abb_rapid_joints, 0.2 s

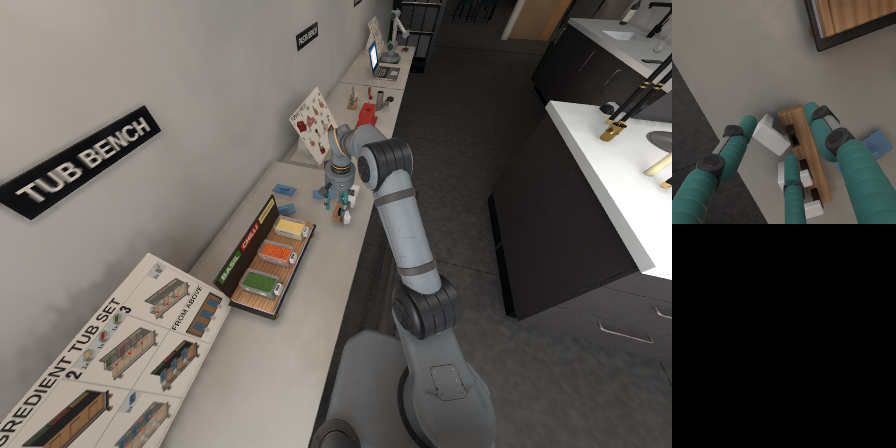R joints -23 -14 47 70 -17 68 -5, 584 355 125, 5 6 -100, -39 92 4, 58. Torso joints 792. Base. Camera 12 190 779, 59 18 -79, 29 -96 0
MoveAbsJ [-23.2,-13.7,47.4,70.3,-17.2,68.0,-5.3], vmax, fine, tool0;
g_MoveTo 58.0;
Set_torso [791.9];
Set_base [0.0,0.0,0.0];

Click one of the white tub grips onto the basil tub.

MoveAbsJ [-22.2,-11.5,48.5,73.1,-16.0,62.0,6.7], vmax, fine, tool0;
Set_base [-0.2,0.0,0.0];
